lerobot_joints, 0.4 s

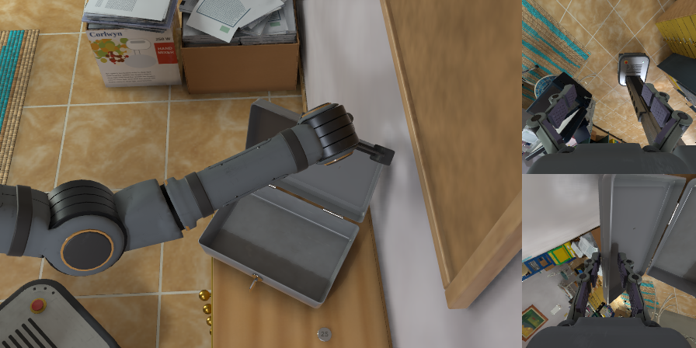R joints 43 33 48 53 -74 48, 675 -441 211, 50 31 -81, -79 -20 -57, 30. L joints -1 134 119 129 -69 22, 402 337 431, 0 0 -100, 0 -100 0, 106. Torso joints 897. Camera 188 -743 998, 38 36 -85, 67 -74 -1
{"right_j1.pos": 43.1, "right_j2.pos": 33.4, "right_j3.pos": 48.0, "right_j4.pos": 53.5, "right_j5.pos": -74.2, "right_j6.pos": 47.9, "right_grip.pos": 29, "left_j1.pos": -1.4, "left_j2.pos": 134.0, "left_j3.pos": 119.1, "left_j4.pos": 129.5, "left_j5.pos": -68.9, "left_j6.pos": 22.1, "left_grip.pos": 100, "t1.pos": 896.6}

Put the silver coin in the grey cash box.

{"right_j1.pos": 35.7, "right_j2.pos": 40.6, "right_j3.pos": 61.0, "right_j4.pos": 56.3, "right_j5.pos": -79.7, "right_j6.pos": 55.0, "right_grip.pos": 40, "left_j1.pos": -1.1, "left_j2.pos": 133.8, "left_j3.pos": 119.3, "left_j4.pos": 129.3, "left_j5.pos": -69.1, "left_j6.pos": 22.3, "left_grip.pos": 100, "t1.pos": 896.6}
